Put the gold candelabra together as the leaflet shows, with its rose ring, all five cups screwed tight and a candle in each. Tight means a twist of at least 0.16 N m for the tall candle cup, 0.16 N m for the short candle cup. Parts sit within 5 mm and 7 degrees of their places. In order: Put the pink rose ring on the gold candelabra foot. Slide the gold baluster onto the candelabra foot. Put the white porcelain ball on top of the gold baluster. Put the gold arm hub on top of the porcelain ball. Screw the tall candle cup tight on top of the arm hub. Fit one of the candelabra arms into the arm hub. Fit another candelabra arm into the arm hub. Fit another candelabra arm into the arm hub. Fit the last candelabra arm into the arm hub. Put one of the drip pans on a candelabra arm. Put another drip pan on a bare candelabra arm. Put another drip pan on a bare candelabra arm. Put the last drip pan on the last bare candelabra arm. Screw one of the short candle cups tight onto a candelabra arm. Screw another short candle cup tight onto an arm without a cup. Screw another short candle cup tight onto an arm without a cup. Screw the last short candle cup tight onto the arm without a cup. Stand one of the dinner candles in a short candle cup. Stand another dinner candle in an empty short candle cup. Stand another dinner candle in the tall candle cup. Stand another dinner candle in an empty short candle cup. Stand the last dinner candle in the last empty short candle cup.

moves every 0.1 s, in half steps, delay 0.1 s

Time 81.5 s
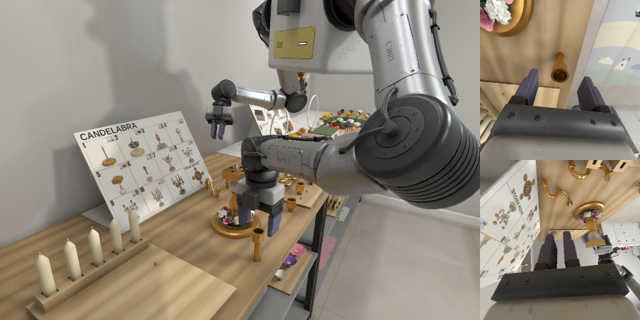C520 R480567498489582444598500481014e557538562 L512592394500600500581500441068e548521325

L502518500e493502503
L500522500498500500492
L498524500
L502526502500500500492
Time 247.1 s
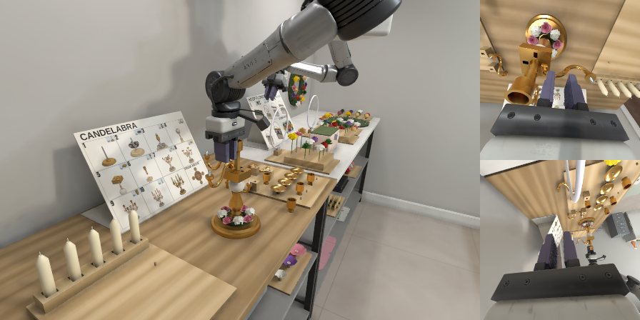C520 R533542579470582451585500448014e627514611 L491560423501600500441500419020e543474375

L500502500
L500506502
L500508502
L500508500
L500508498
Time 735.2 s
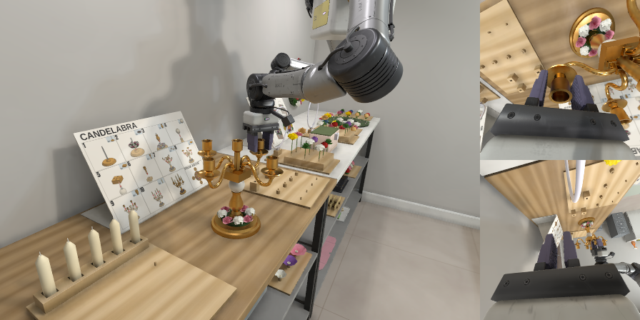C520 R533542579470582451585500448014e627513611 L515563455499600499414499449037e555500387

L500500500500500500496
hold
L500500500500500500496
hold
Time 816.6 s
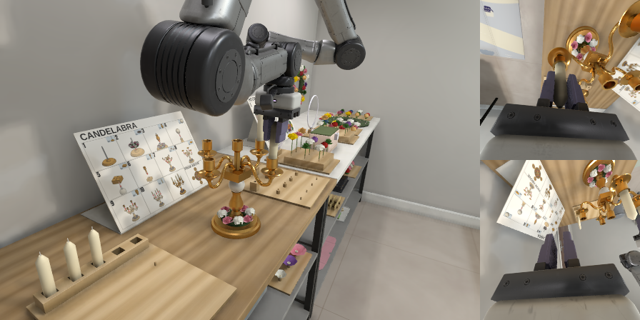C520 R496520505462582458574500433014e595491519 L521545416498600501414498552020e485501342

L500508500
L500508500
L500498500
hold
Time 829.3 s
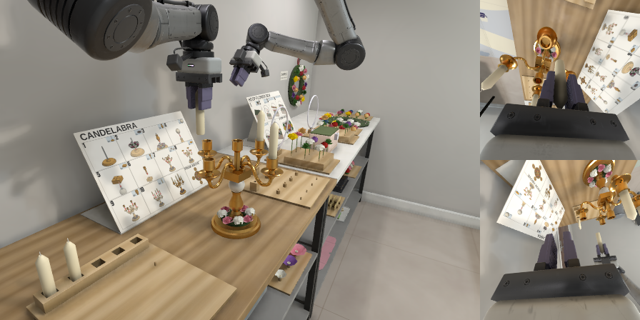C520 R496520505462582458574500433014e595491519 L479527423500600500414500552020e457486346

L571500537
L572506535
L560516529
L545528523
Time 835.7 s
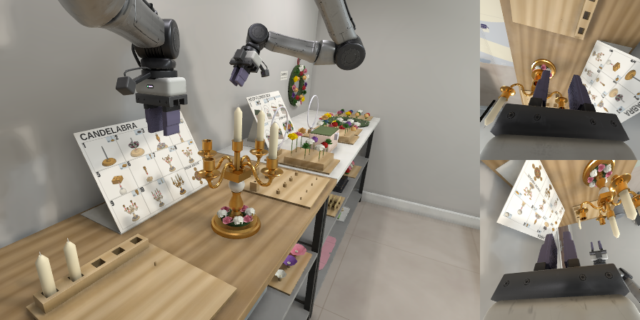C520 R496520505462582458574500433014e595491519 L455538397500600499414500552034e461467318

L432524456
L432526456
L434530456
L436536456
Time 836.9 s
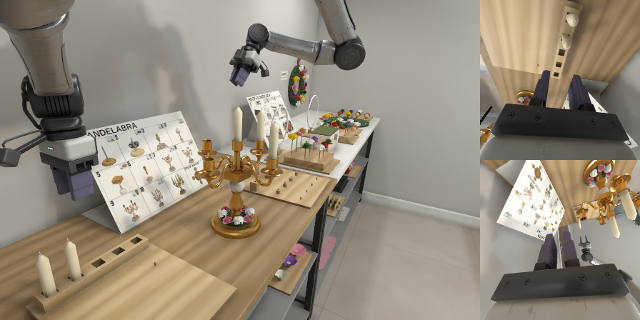C520 R496520505462582458574500433014e595491519 L419564371500600500414500552034e458468321

L482572487
L491564495
L496546497
L498528498
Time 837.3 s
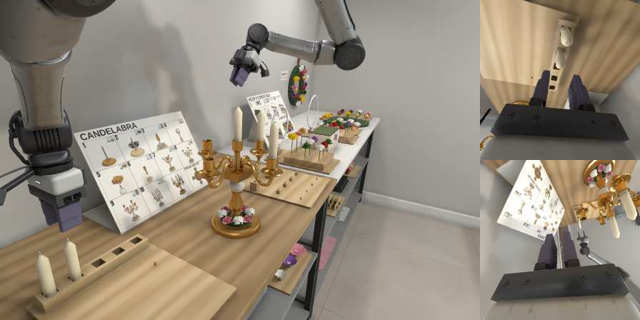C520 R496520505462582458574500433014e595491519 L416578369500600500414500552034e458475328

hold
L500504498
L500500500
hold
hold
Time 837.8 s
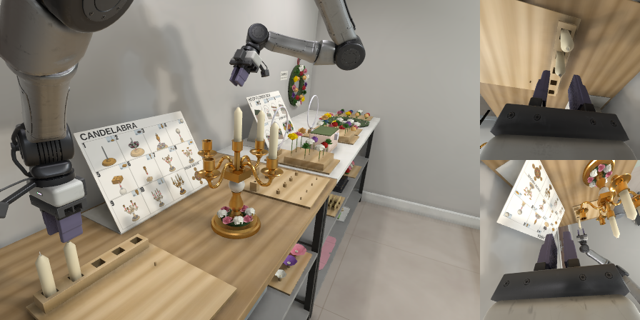C520 R496520505462582458574500433014e595491519 L416580368500600499414500552034e458476329

L500504500
L500508500
L500518502
L500526502
L500534502
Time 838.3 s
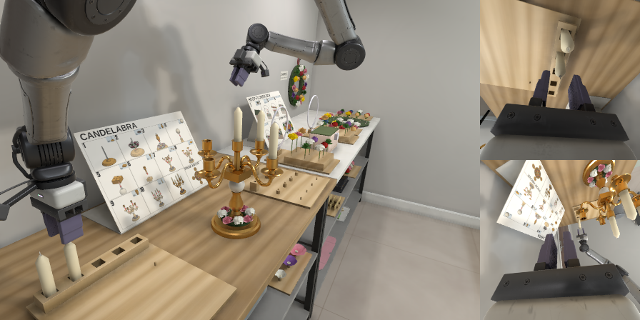C520 R496520505462582458574500433014e595491519 L416583368500600499414500552034e458478332

L500538500
L500540500
L500540500
L500536500
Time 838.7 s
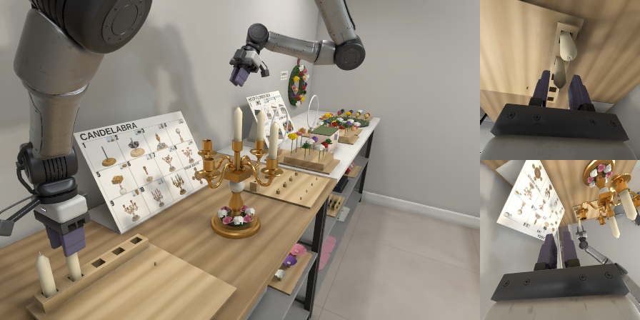C520 R496520505462582458574500433014e595491519 L416590369500600500414500552034e459483338

L500530500
L500520500
L500514500
hold
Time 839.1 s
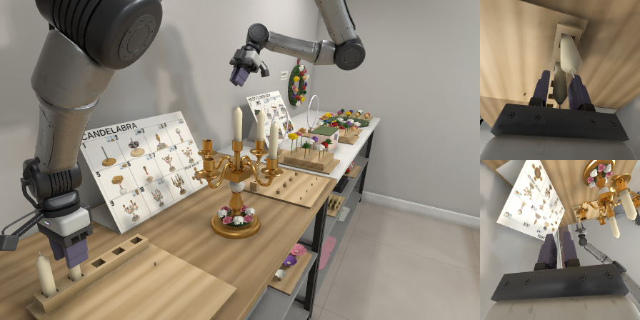C520 R496520505462582458574500433014e595491519 L416596369500600500414500552034e459486342

hold
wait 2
L500500500500500500496
hold
hold
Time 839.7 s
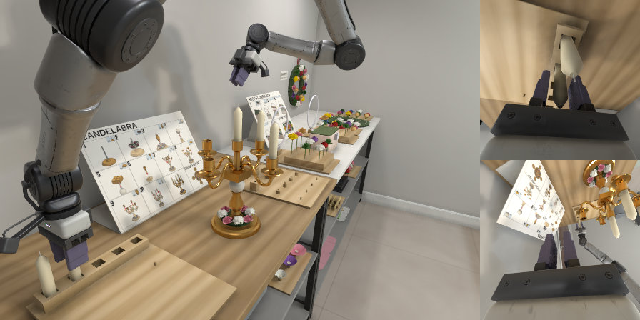C520 R496520505462582458574500433014e595491519 L416597369500600499414500552034e460486342

hold
L500500500500500500496
hold
L500500500500500500496
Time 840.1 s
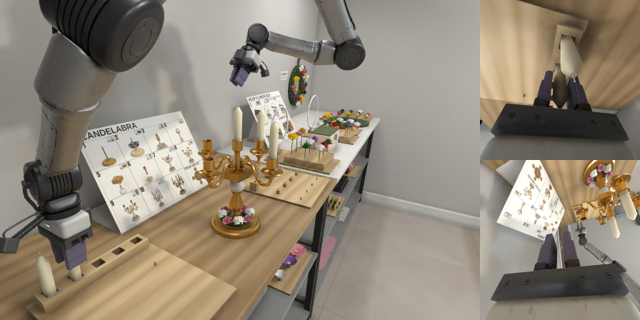C520 R496520505462582458574500433014e595491519 L416597369500600499414500552026e460486342

hold
L500500500500500500496
hold
L500500500500500500496
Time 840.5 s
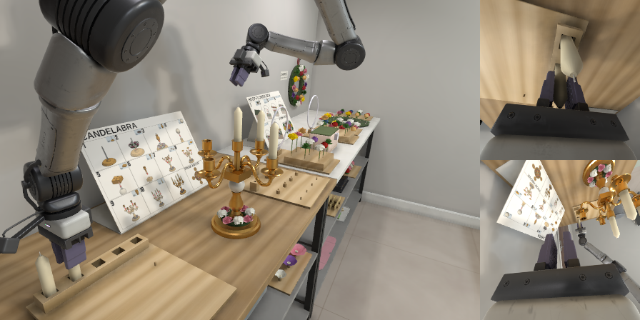C520 R496520505462582458574500433014e595491519 L416597369500600499414500552021e460486342

hold
L500500500500500500496
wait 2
L500492500500500500505
L500480500
L500462500
L500446500e490462456
L500432498
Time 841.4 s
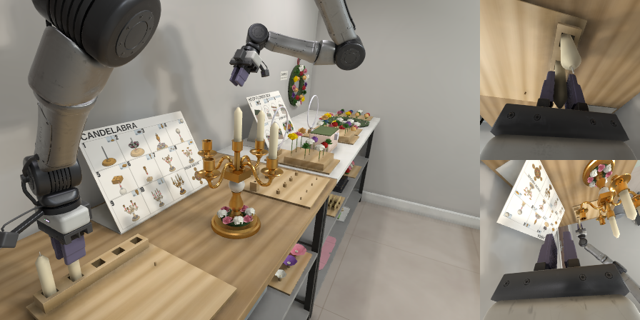C520 R496520505462582458574500433014e595491519 L416591369500600499414500552020e459482336

L502424500
L504420503
L507422507
L512424518
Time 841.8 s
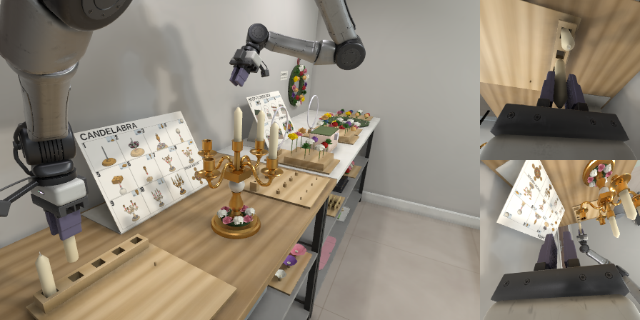C520 R496520505462582458574500433014e595491519 L416576369499600499414500552020e458472325

L520430529
L526434540
L532440545
L535444548
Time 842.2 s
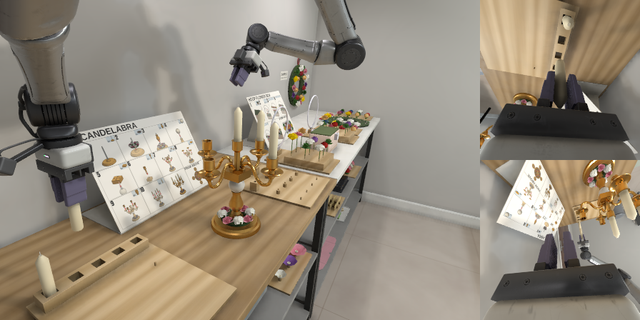C520 R496520505462582458574500433014e595491519 L421561375500600499414500552020e458467320

L533446549
L533446549e490486499
L535446552
L537446552500502498500
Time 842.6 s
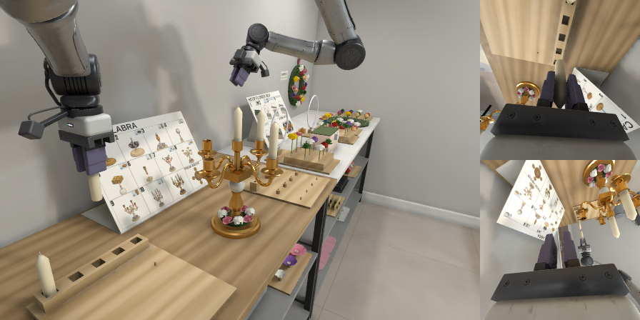C520 R496520505462582458574500433014e595491519 L428550385500600499414500552020e457464320

L539450552
L541456554
L542466557
L546474561
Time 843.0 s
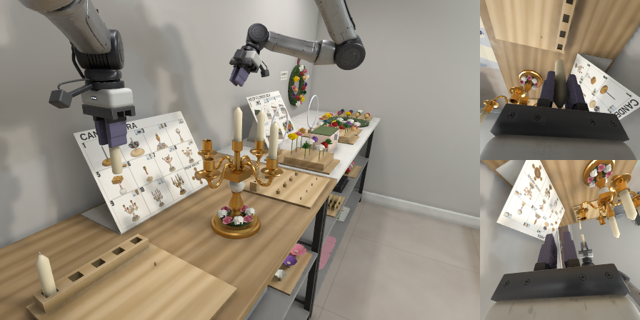C520 R496520505462582458574500433014e595491519 L436540396500600500415500552020e454465323

L547480564
L549484564
L547486564
L549488564
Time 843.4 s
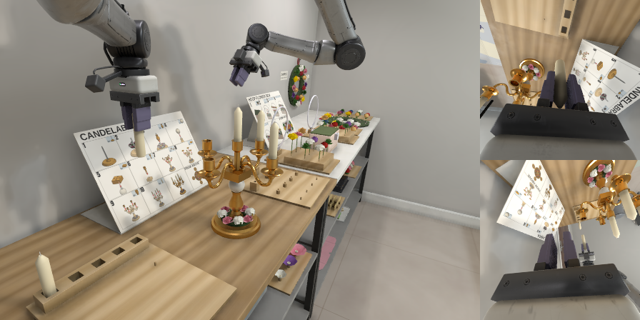C520 R496520505462582458574500433014e595491519 L445536409500600500415500552020e452471331

L549488564
L551488564
L549486566e487526563
L547488566
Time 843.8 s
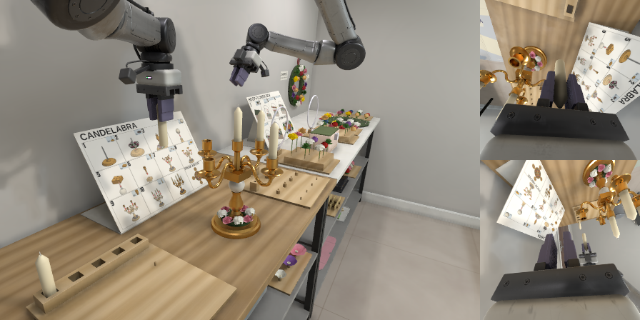C520 R496520505462582458574500433014e595491519 L455533422500600500415501552020e450477343

L547488566
L551494564500500498500
L551498566
L549500566
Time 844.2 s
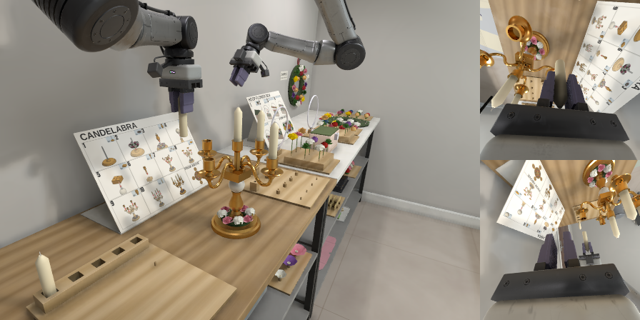C520 R496520505462582458574500433014e595491519 L465532435501600500415501552020e450483357

L547504564
L541516552
L528528541
L519528525
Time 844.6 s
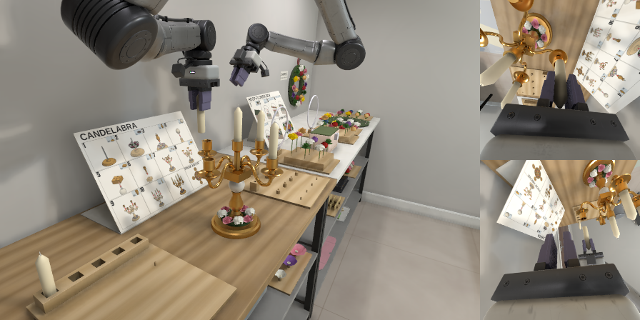C520 R496520505462582458574500433014e595491519 L474534447501600500415501552020e452488370

L510522514
hold
hold
hold
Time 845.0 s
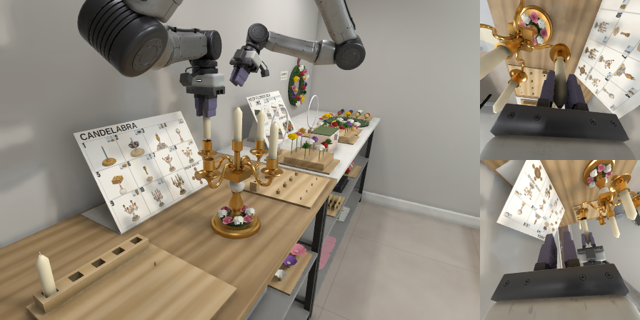C520 R496520505462582458574500433014e595491519 L476538450501600500415501552020e454490371

L500500500
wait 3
L500502500
L500504500
L500506500
L500506502
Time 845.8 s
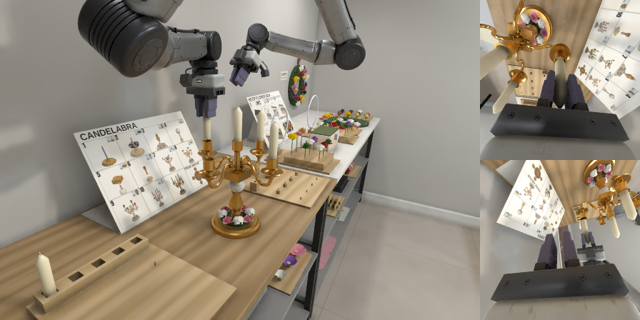C520 R496520505462582458574500433014e595491519 L476538450501600500415501552020e454490371

L500508500
L500510500
L500512498
L500510500
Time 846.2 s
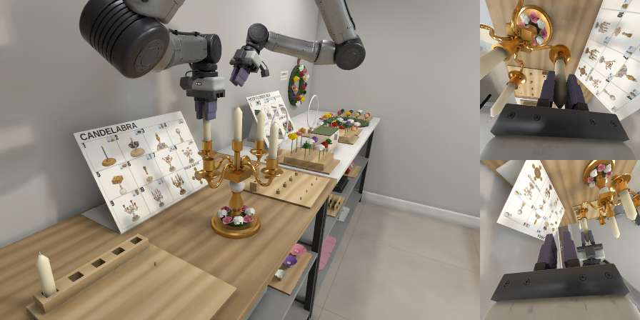C520 R496520505462582458574500433014e595491519 L476540450501600500415501552020e454490371

L500510500
L500510500
L500510500
L500510500
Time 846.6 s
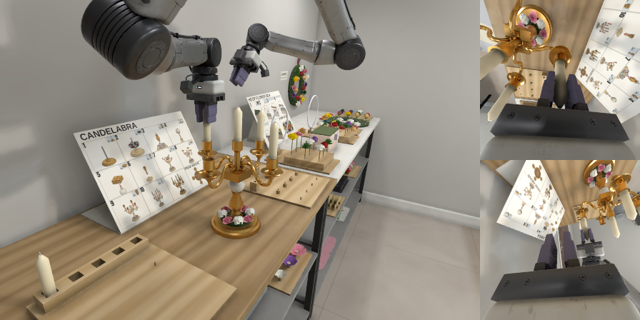C520 R496520505462582458574500433014e595491519 L476542450501600500415501552020e455491371

L500510502
L500510502
L500508500
L500510500
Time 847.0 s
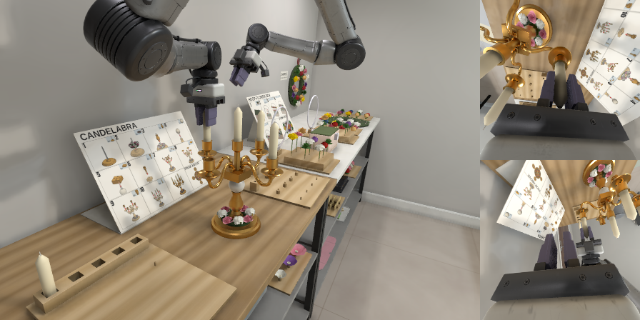C520 R496520505462582458574500433014e595491519 L476544450501600500415501552020e456491371

L500510500
L500510500
L500510500
L500498500
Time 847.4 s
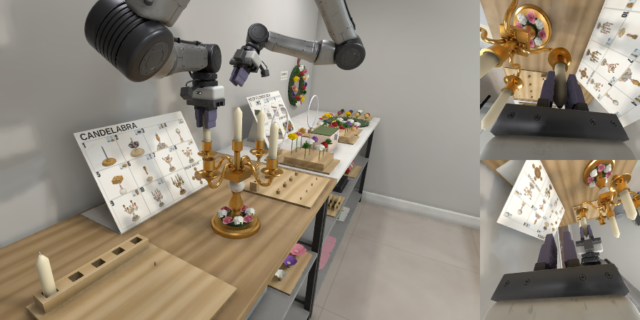C520 R496520505462582458574500433014e595491519 L476546450501600500415501552020e456492371

L502498498
hold
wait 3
L500500498500500500514
hold
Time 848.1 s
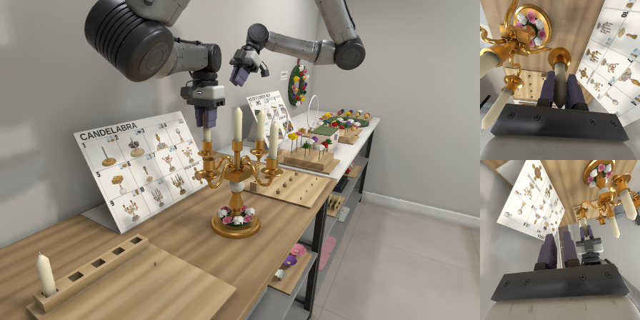C520 R496520505462582458574500433014e595491519 L476545450501600500415501552020e456492371

hold
hold
hold
hold
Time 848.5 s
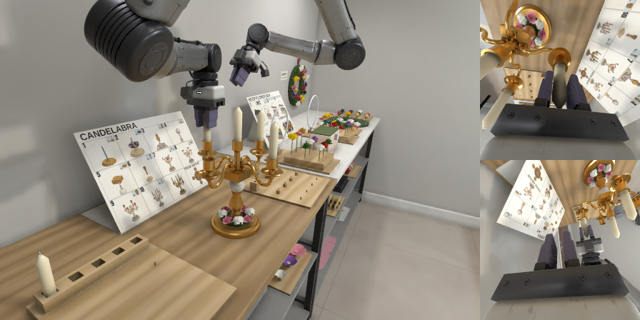C520 R496520505462582458574500433014e595491519 L476545450501600500415501552034e456492371

hold
hold
L500492502
L502480502
L500460502
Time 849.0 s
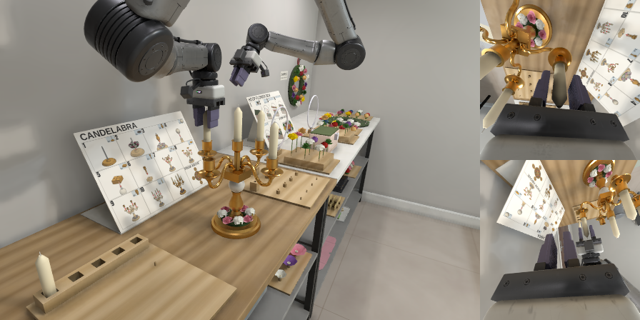C520 R496520505462582458574500433014e595491519 L476544450501600500415501552034e456491371

L497446495
L483444477
L470454455
L459472437
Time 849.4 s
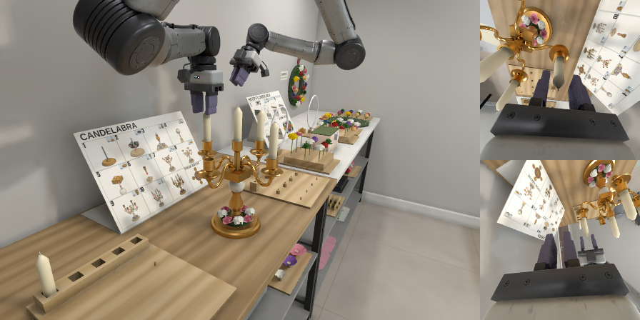C520 R496520505462582458574500433014e595491519 L473533446501600500415500552034e452488367

L454490429500498500500
L452504428
L450510428
L450516430
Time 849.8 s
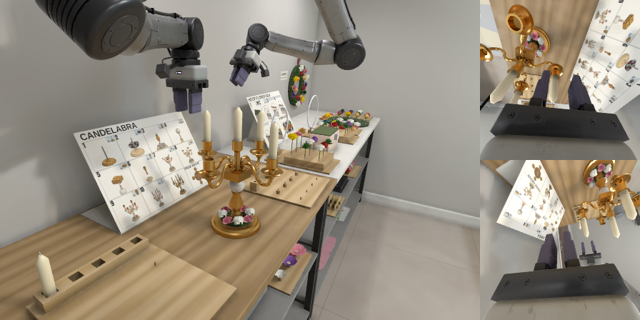C520 R496520505462582458574500433014e595491519 L463533432501600500414500551034e450481351

L450522430
L449526432
L449526432
L451524432
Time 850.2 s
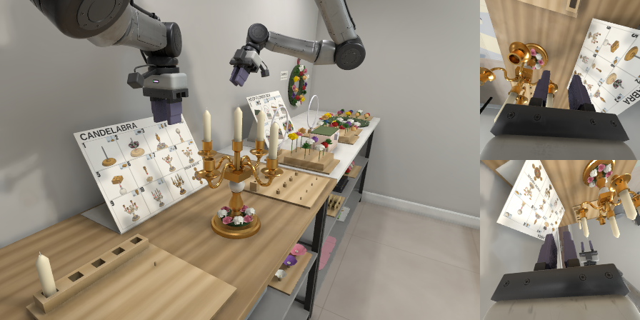C520 R496520505462582458574500433014e595491519 L453537417501600500414501551034e452475337

L451524432
L449524432
L449524432
L451524432
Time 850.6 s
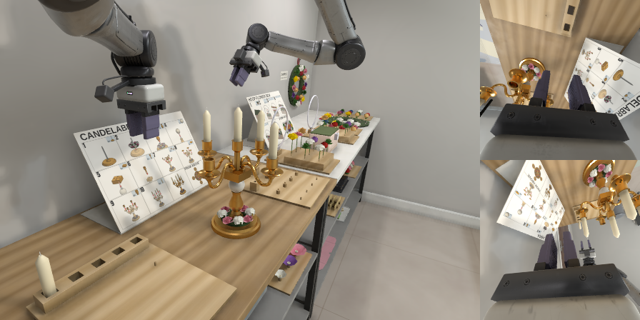C520 R496520505462582458574500433014e595491519 L443542404501600500414501551034e455470327

L451524432
L449524432
L451524434
L451526434e505478479
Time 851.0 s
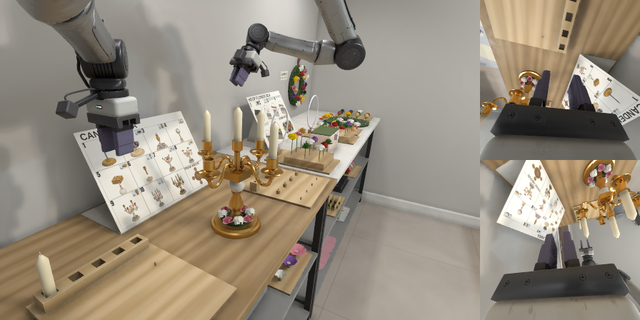C520 R496520505462582458574500433014e595491519 L433547390501600500414501552034e457465320

L451528436
L451532436
L453538436
L453542436
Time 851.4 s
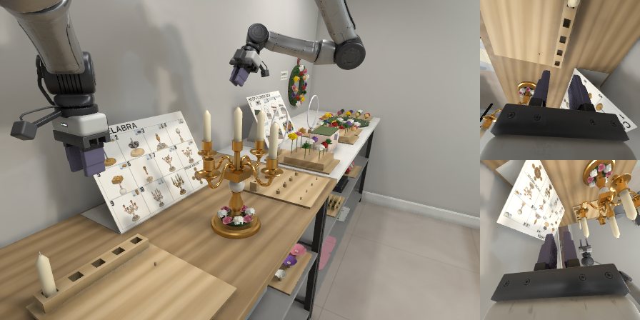C520 R496520505462582458574500433014e595491519 L423554377501600500414501552034e458463318

L452544438
L456546443
L458548443
L463554450
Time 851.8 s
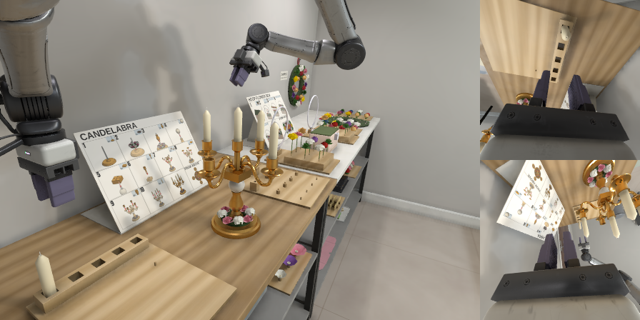C520 R496520505462582458574500433014e595491519 L414564364501600500414501551034e458465319

L470562459
L479566475
L488562486
L495548495
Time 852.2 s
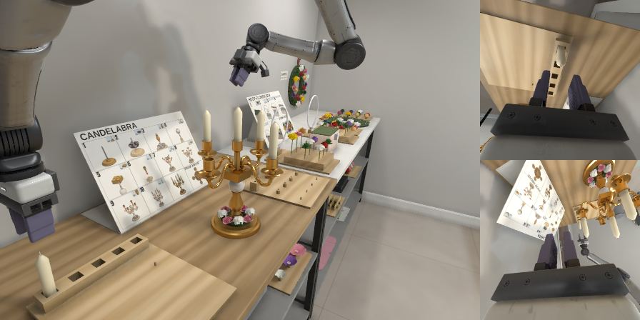C520 R496520505462582458574500433014e595491519 L409576358501600500414501552034e457472326

L498530498498500502500
L500514498
hold
hold
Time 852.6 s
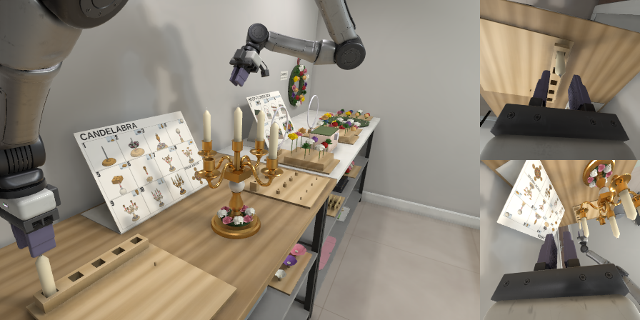C520 R496520505462582458574500433014e595491519 L409580358500600499414501552034e457475329

hold
hold
L498504500
L498508500
L500518502
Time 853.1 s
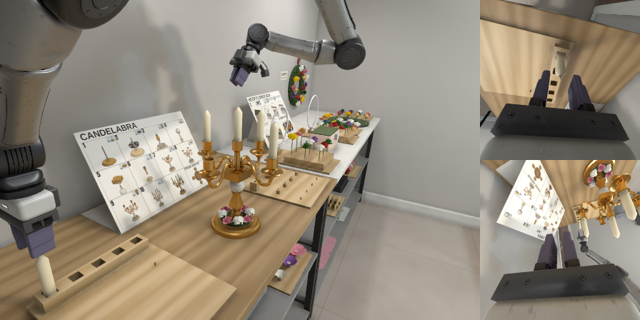C520 R496520505462582458574500433014e595491519 L409581358500600499414501551034e457475330

L502526502
L502534502
L500538500
L502540500
